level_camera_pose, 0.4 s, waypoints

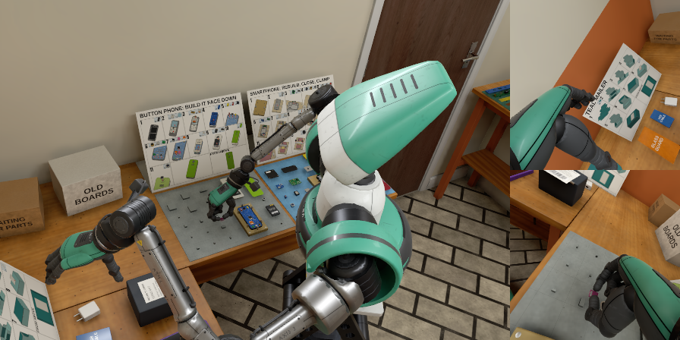R 12 1242 1183, 8 98 -16, -91 0 -41, 1, tips 17 34 106, 18 57 108, 6 44 67, -10 41 60, -22 41 54. L -243 806 601, 0 100 0, 100 0 -9, 96, tips 15 12 123, 21 -106 124, 4 -106 125, -13 -107 122, -28 -104 102. Base. Camera 2098, 7 64 76, 99 -11 0
R503810546508598484409500459001t500500500i500500500m500500500r500500500l500500500 L439701400500600500600500491096t500500500i500500500m500500500r500500500l500500500 B500500500

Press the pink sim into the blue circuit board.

R518810549508598483409500458000t500503499i500497499l501500500
